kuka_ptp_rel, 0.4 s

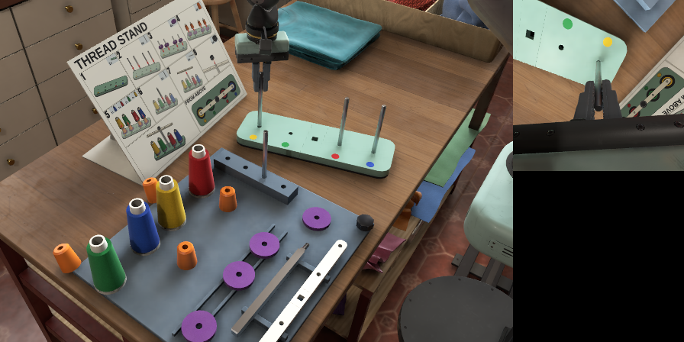R joints -18 44 -1 70 1 66 62, 647 191 143, 0 0 -100, 71 71 0, 9. Torso joints 480. Base. Camera 97 969 762, 43 -60 -68, -81 -59 1

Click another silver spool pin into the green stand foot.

PTP_REL {A1 -0.01, A2 1.21, A3 -0.02, A4 0.96, A5 0.06, A6 -2.14, A7 -0.05}
GRIP(0.1)
